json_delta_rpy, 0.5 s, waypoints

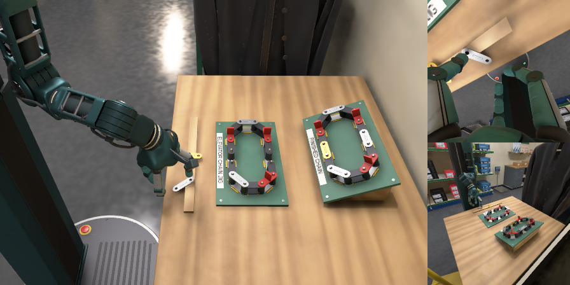R 308 -99 41, 0 0 -100, -90 -44 0, 62, tips 0 -69 152, 17 10 153, -25 14 154. Base. Camera 398 -681 752, 4 71 -70, 100 -5 1

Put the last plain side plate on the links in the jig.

{"arm": {"grip": 0.38, "thumb": {"thumb_x": 0.0, "thumb_y": -0.2, "thumb_z": -0.1}, "index": {"index_x": 0.1, "index_y": 0.1, "index_z": 0.0}, "middle": {"middle_x": 7.8, "middle_y": -4.1, "middle_z": -1.3}}, "base": {"forward": 0.1, "left": 0.0, "turn_left": 0.0}}
